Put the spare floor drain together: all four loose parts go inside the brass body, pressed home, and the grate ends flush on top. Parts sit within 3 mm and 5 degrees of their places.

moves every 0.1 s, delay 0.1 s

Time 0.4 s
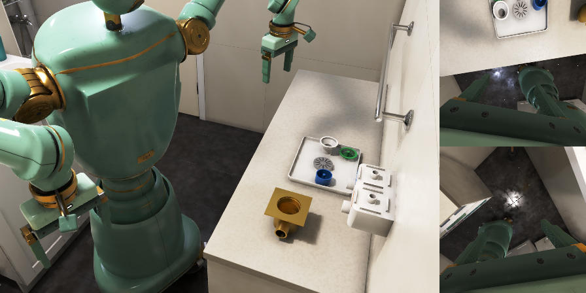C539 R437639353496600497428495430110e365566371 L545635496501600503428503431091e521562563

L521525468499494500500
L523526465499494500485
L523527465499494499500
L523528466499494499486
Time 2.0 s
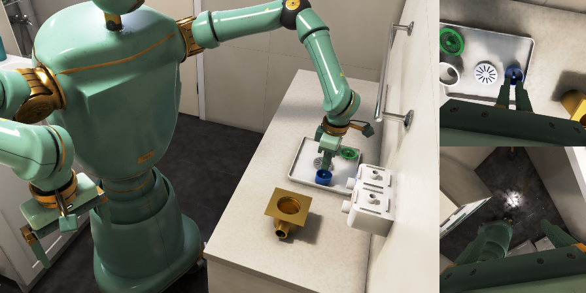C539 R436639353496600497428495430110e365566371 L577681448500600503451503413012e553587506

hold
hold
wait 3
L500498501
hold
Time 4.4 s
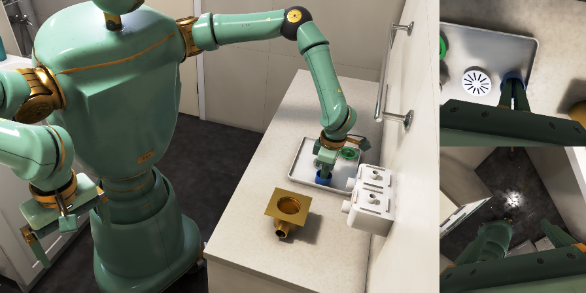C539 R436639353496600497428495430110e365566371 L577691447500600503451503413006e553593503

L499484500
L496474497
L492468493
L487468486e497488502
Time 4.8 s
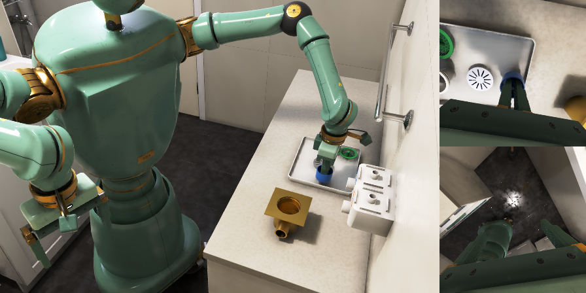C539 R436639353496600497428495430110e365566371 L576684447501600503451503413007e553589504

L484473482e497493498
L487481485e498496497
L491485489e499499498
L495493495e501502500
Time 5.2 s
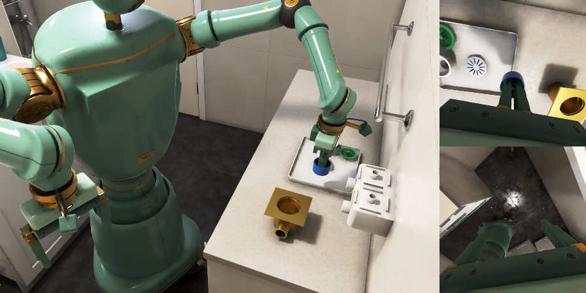C539 R437639353496600497428495430110e365566371 L571672440501600503451503413007e551584503

hold
hold
hold
L493499493
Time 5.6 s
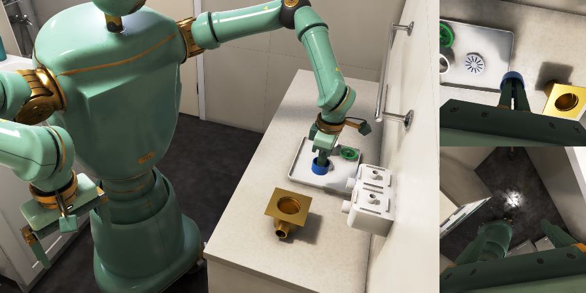C539 R436639353496600497428495430110e365567371 L570671439500600503451503413006e552585504

L486498483500501500500
L479495472500503500500e496502480
L472493464500504500500e500517480
L468493462499504500500e504536482
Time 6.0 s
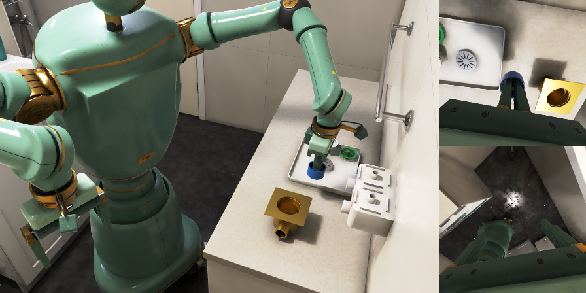C539 R436639353496600497428495430110e365567371 L563669430501600503449503414006e550587495

L476495472e504537490
L490496488e502520496
hold
hold
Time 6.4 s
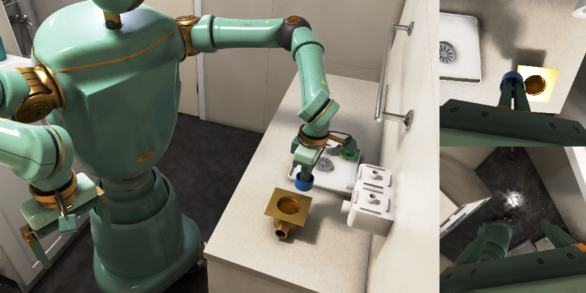C539 R436639353496600497428495430110e365566371 L554668421501600502447502415006e551597493

hold
L499500501
L500500502 B500500499
L501500504 B500500497
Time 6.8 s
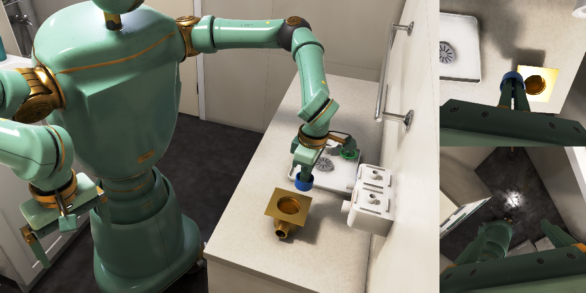C539 R436639353496600497428495430110e365566371 L554668421501600502447502415006e551597493

L503499507500499500500 B500500494
L504499509500498500500 B500500491
L505499511500497500500 B500500489
L506499513500497500500 B500500487
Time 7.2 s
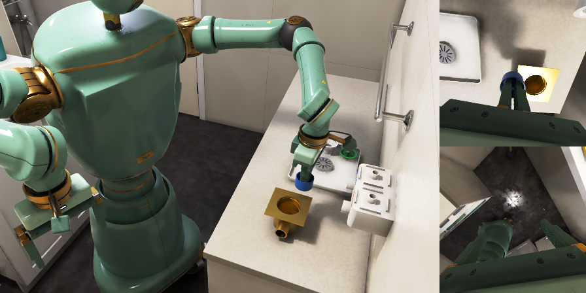C539 R433639353496600497427495432110e362566372 L554668421500600502447502415006e552596493

L507499516500497500500 B500500485
L508499517500497500500 B500500483
L508500519501496500500 B500500481
L509500520501496500500e504502519 B500500479
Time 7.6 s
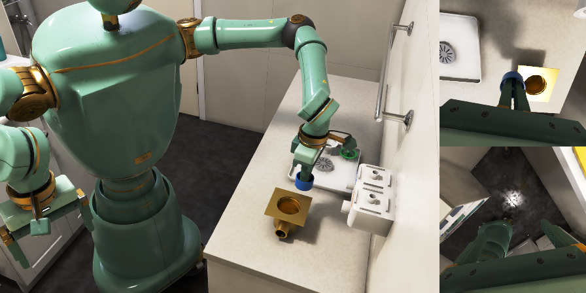C539 R426639352496600498423495436110e356566375 L555668421500600502447502415006e554596493

L509499521500496500500e505503521 B500500478
L510499522500496500500e505502522 B500500478
L510500523500495500500 B500500477
L511499523500495500500 B500500476
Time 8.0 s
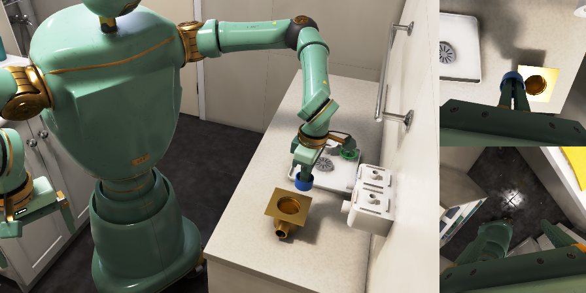C539 R418639352495600498420495441110e350567378 L554668421501600502446502416006e556597493

L510499523501496500500 B500500476
L510500523501496500500 B500500477
L510500522500495500500 B500500478
L510500521500495501500 B500500478
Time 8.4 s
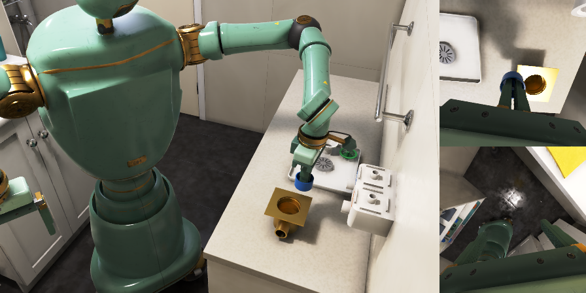C539 R406639352495600498415495447110e340567385 L554668421501600502447502416006e558596493

L509499520500496500500 B500500479
L508499519500497500500 B500500481
L508500518500497500500 B500500482
L507500516501497500500e501504515 B500500484
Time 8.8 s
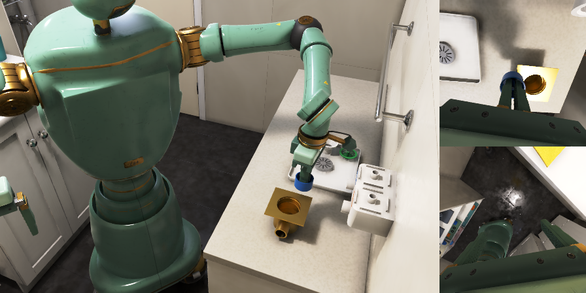C539 R398639353495600499412495452110e334567389 L554668420500600502446501416006e559597493

L506499513501497500500e501505513 B500500486
L506499511500497500500 B500500488
L505500509 B500500491
L503500507500499500500 B500500493
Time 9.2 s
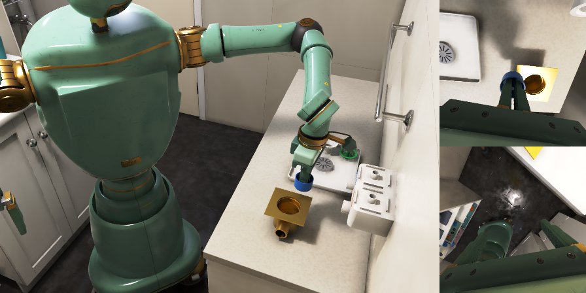C539 R393639354495600499411495456110e331566392 L554668420500600502446502416006e560598493

B500500496
L500499502
hold
hold
hold
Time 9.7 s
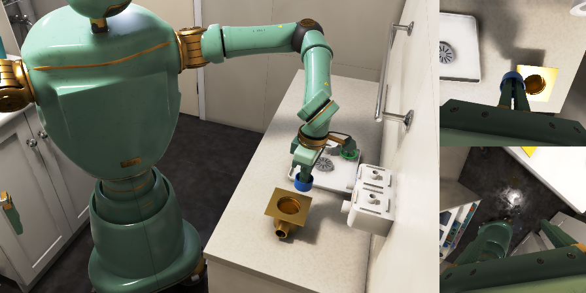C539 R392639354495600499410495456110e330566393 L554668420500600502446502416006e560599493

L494498494
L488497486500501500500e497487483
L482499478500502500500e495482473
L479503475500502499500e493482468
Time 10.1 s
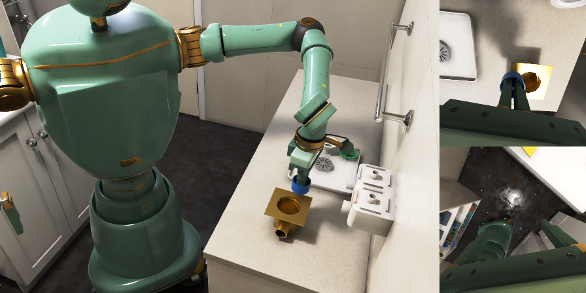C539 R392639354495600499410495456110e330566393 L551667416500600502445502416006e559596489

L483510481e494489474
L490511488e495492484
L495508496e497497491
Le499498498
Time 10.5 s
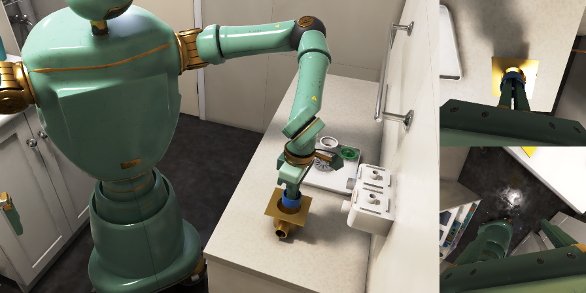C539 R392639354495600499410495456110e330566393 L544671409501600503444503417006e556590477

hold
hold
hold
hold
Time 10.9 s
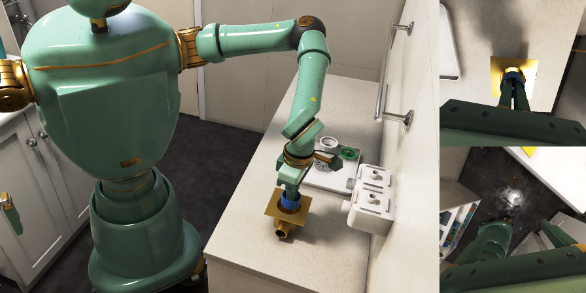C539 R392639354495600499410495456110e330566393 L544672409501600502444503417006e556590477

L499504501
L499510500e499499496
L499516500e498499493
L499521500e497500490
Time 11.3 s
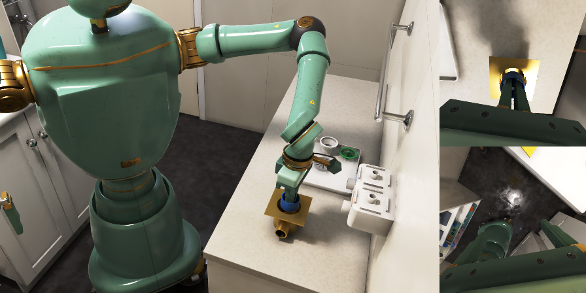C539 R392639354495600499410495456110e330567393 L544676409501600503444503417006e555591475

L498525501e497502489
L499527502e499507492
L500524501e500510494
L501517500
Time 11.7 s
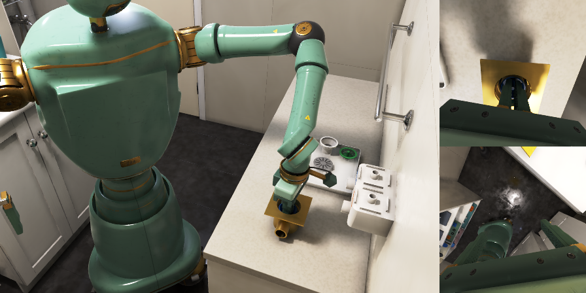C539 R392639354495600499410495456110e330566393 L544687409501600503444503417006e555593471

L500511500
L500509501
L500506500
L500504500
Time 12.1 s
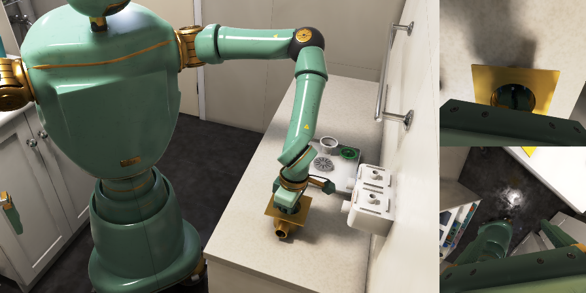C539 R392639354495600499410495456110e330566393 L544691409501600503444503417007e554595470

L500502500
L500501500
L500500500
hold
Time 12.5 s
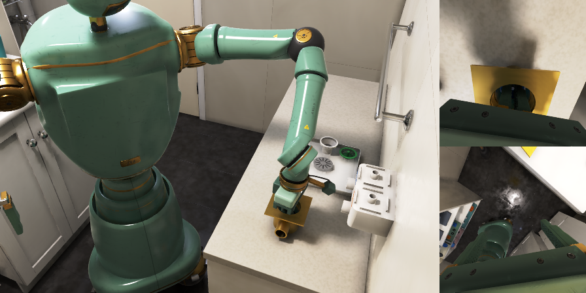C539 R392639354495600499410495456110e330566393 L544691409501600502444503417006e554595470

hold
L500500500500500500515
L500500500500500500506
hold
hold
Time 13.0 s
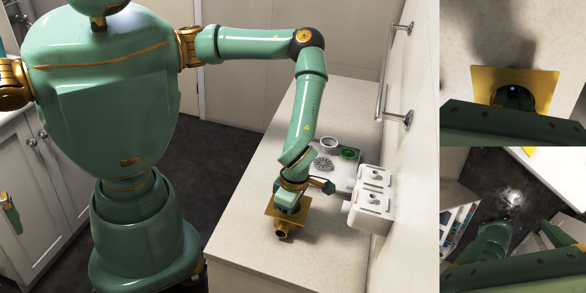C539 R392639354495600499410495456110e330566393 L544691409501600503444503417019e554595470

hold
L500500501500500500493
hold
hold
L500494500
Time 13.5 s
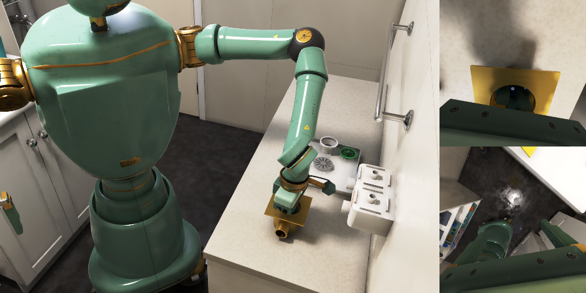C539 R392639354495600499410495456110e330566393 L544691409501600503444503417012e554595470

L499483500
L499471501
L499462501
L502460506e502484518
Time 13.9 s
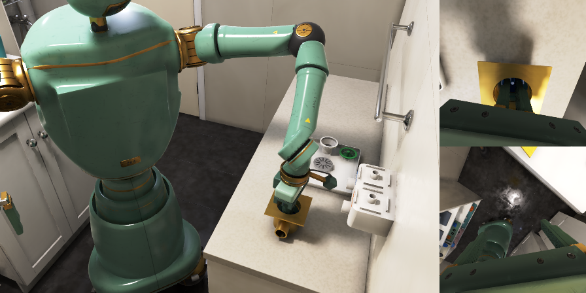C539 R392639354495600499410495456110e330566393 L544682409501600502444502417012e554589473

L508463515
L517473527
L525487538500499500500
L529497545500498501500
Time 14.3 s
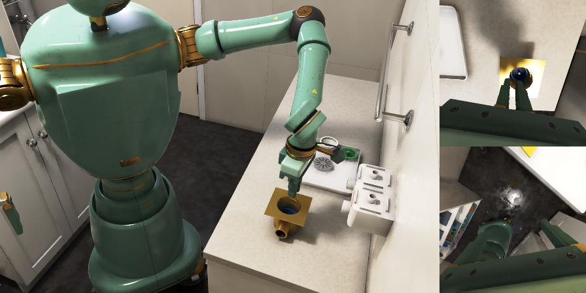C539 R392639354495600499410495456110e330566393 L549668417501600502444502417012e557586488

L529500547501498501500e505519552
L528501547501498500500e501525552
L527501548
L527502548501498500500
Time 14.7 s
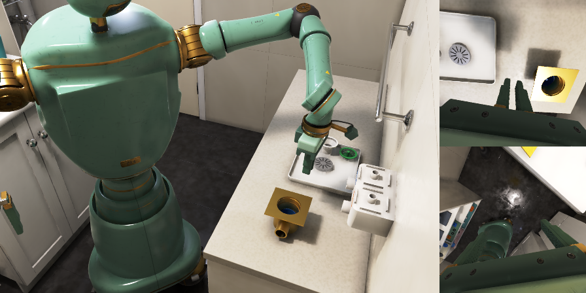C539 R392639354495600499410495456110e330567393 L562668437500600501447501415012e558597512

L528502548
L528503549501498499500e486543540
L528504549
L528503550501498500500
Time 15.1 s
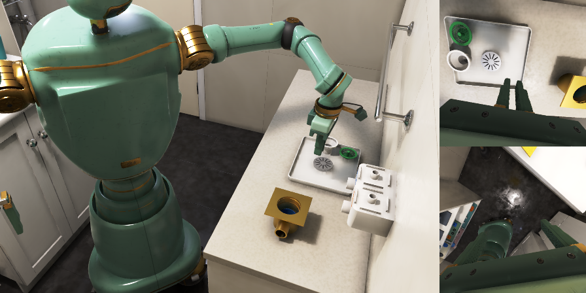C539 R392639354495600499410495456110e330566393 L574669457500600501449501414012e552616530

L528502549
L527505545502498500500
L523513540
L516519529
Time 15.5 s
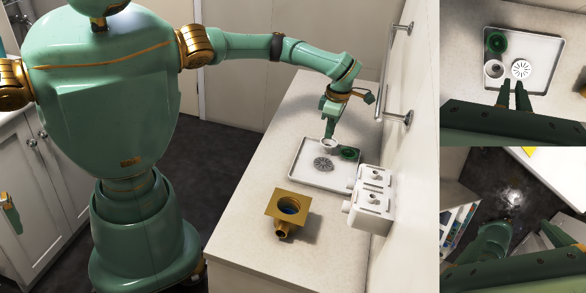C539 R392639354495600499410495456110e330566393 L586671476500600501451501413012e545628538

L508522516
L503517506
L501508502
hold
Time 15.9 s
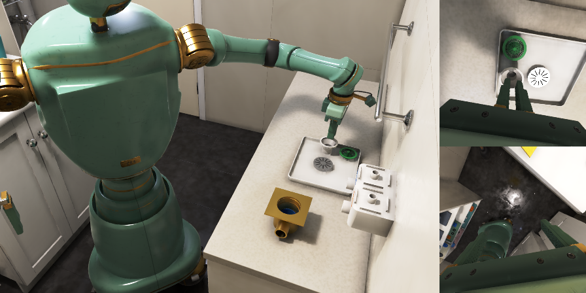C539 R392639354495600499410495456110e330566393 L589679482500600502451502413012e543631538

hold
hold
L498506501
L497513502500499499500
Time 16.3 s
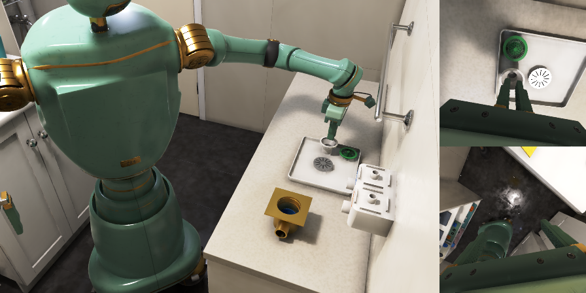C539 R392639354495600499410495456110e330566393 L589679482500600503451502413012e543631538

L498515502
L500513501
L500507501
L500502501500500500518
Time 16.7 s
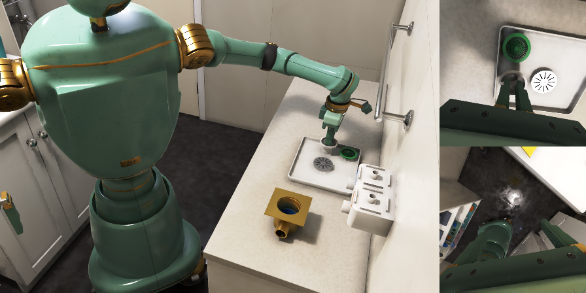C539 R392639354495600499410495456110e330566393 L588685483501600503452503413012e541635539

L500500501
hold
hold
hold
L499493500
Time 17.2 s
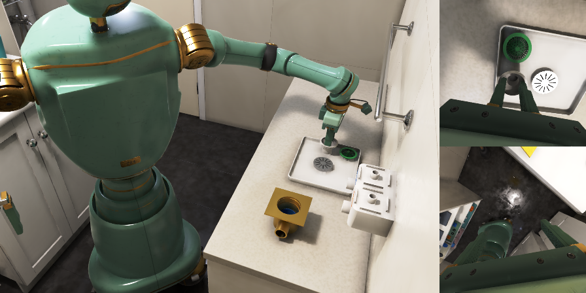C539 R392639354495600499410495456110e330566393 L588685483501600503452503413026e541635539

L498484500
L497474497
L496468493
L491468485
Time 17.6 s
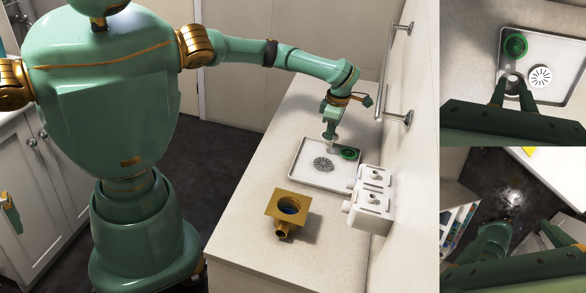C539 R392639354495600499410495456110e330566393 L587675481501600502452503413026e543630539

L487473479
L489480481
L492486487
L496493494
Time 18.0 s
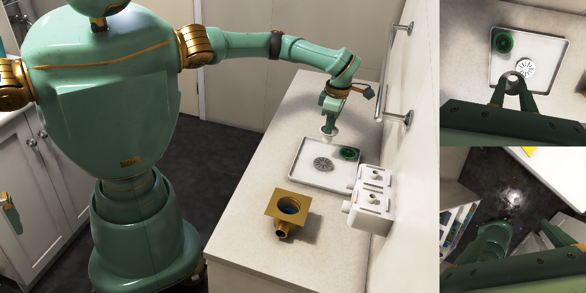C539 R392639354495600499410495456110e330566393 L583667474501600503452503413026e546624537

hold
hold
L494499491
L488498481500501500500
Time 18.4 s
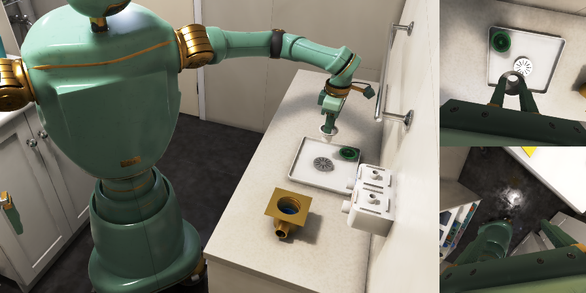C539 R392639354495600499410495456110e330566393 L582666472501600502452503413026e548622536

L482497470
L478496462499502500500
L475496458499502501500
L473496455499502501500
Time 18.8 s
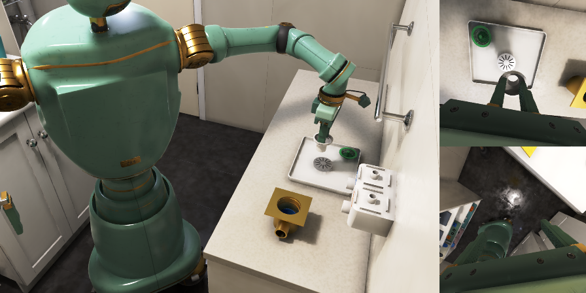C539 R392639354495600499410495456110e330566393 L572665457501600503449503414026e554611528

L472497453500502500500
L472497452499502500500e511461456
L472495452499502500500e507467453
L472494453499502501500
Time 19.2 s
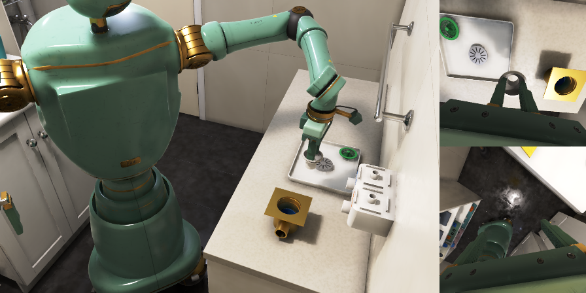C539 R392639354495600499410495456110e330566393 L560664436501600503447503415026e558594508

L471493453499502501500
L472494454499502500500
L474498457499502500500e494487455
L477502462
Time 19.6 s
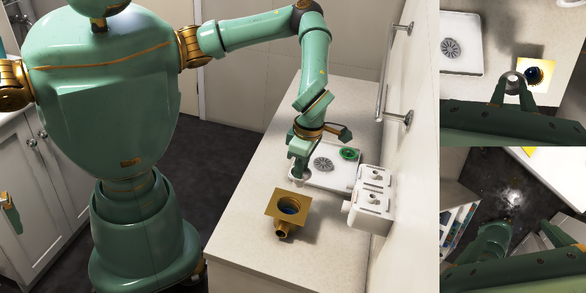C539 R392639354495600499410495456110e330566393 L548662417501600504445503417026e556584486

L484509474
L490512485
L495509493
L499503498499501500500
